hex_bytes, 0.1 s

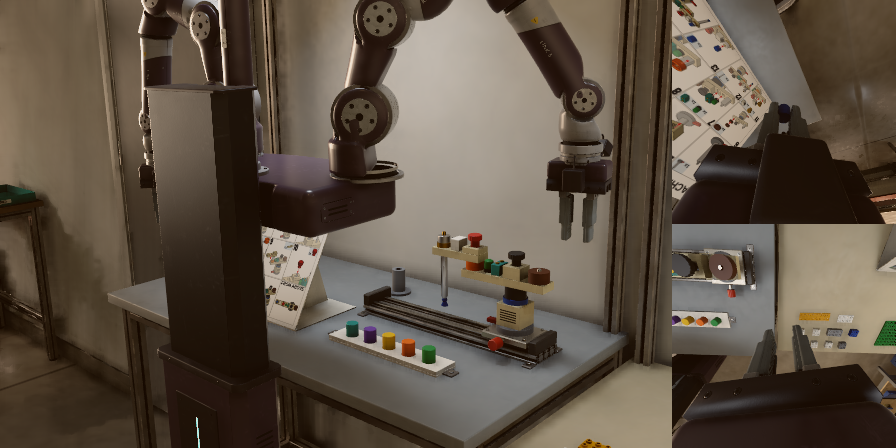R 392 340 1244, 0 100 0, 85 0 -53, 25. L -408 400 1726, -1 100 1, -99 -1 -13, 17. Base. Camera 623, -1 24 97, 100 3 0

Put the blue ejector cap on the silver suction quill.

800800800800800800BB67DE7BB6DD8057FA8C0FF9800800800
